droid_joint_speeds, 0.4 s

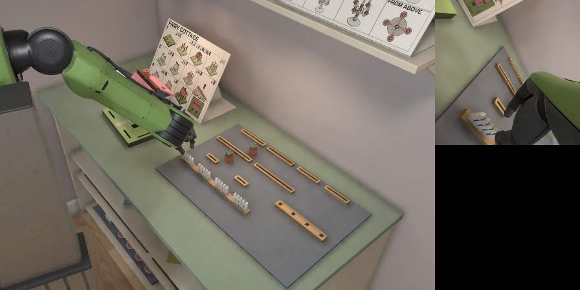R joints -25 45 100 -93 76, 218 -524 904, -45 -17 -88, 30 -95 2, 14, tips 15 27 125, 16 67 125, 6 44 74, -10 40 66. Torso joints 871. Base. Camera -852 -162 1859, 70 -31 -64, -40 -92 1

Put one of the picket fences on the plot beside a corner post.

[0.08, -0.11, -0.23, 0.21, -0.06, 0.85, 0.000, 0.000, 0.000, 0.000, 0.000, 0.000, 0.000, 0.000, 0.000, 0.000, 0.000, 0.000, 0.000, 0.000, 0.000, 0.000]
